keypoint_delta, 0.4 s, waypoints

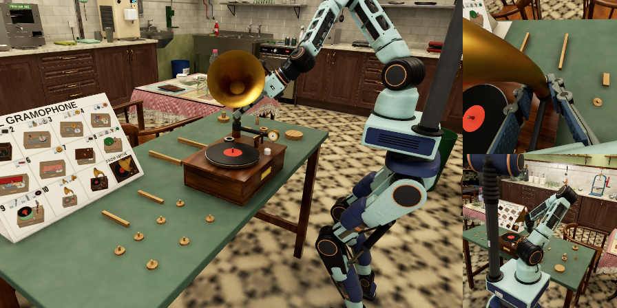R 39 338 1092, -72 69 7, 11 1 99, 28. Base. Camera 530, 1 42 91, 100 -3 0

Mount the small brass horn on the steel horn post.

R499500500504501527498501472 B500500500
